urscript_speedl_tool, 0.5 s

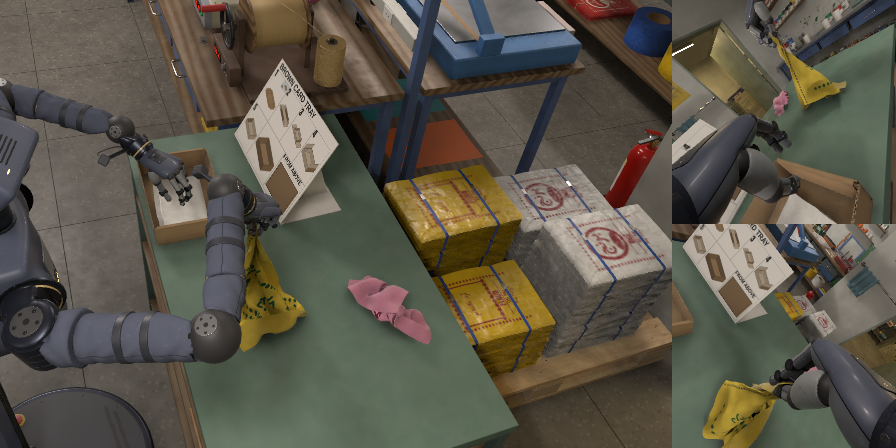R -56 1150 1081, 0 100 0, 66 0 75, 0, tips 15 41 125, 27 49 125, 5 48 124, -10 43 56, -22 42 51. L -280 1288 1301, 33 93 -16, -83 37 41, 40, tips 15 -20 125, 24 -74 126, 6 -74 126, -10 -40 66, -21 -39 60. Base. Camera 2270, 8 72 69, 99 -11 0

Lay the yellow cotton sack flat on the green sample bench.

speedl(in_tool([-0.003, -0.001, 0.000, 0.00, 0.00, 0.00]), a=5) # right
rq_move(255) # right
set_thumb([0.000, 0.000, 0.000]) # right
set_index([0.000, 0.000, 0.000]) # right
set_middle([0.000, 0.000, 0.000]) # right
set_ring([0.000, 0.000, 0.000]) # right
set_little([0.000, 0.000, 0.000]) # right
speedl(in_tool([0.002, -0.003, 0.001, 0.00, 0.00, 0.00]), a=5) # left
rq_move(150) # left
set_thumb([0.000, 0.000, 0.000]) # left
set_index([0.000, 0.000, 0.000]) # left
set_middle([0.000, 0.000, 0.000]) # left
set_ring([0.000, 0.000, 0.000]) # left
set_little([0.000, 0.000, 0.000]) # left
set_base([0.000, 0.000, -0.267])
